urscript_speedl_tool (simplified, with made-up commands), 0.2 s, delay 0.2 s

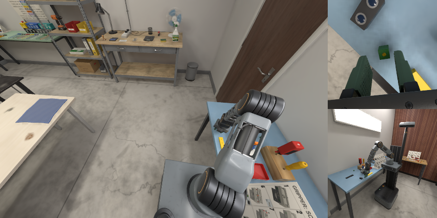R 428 757 417, 14 97 19, 80 0 -59, 36. Base. Camera 1617, 0 77 63, 100 0 0

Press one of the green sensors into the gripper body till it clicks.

speedl(in_tool([-0.005, 0.001, 0.017, 0.00, 0.00, 0.00]), a=5)
rq_move(157)
set_base([0.000, 0.000, 0.00])
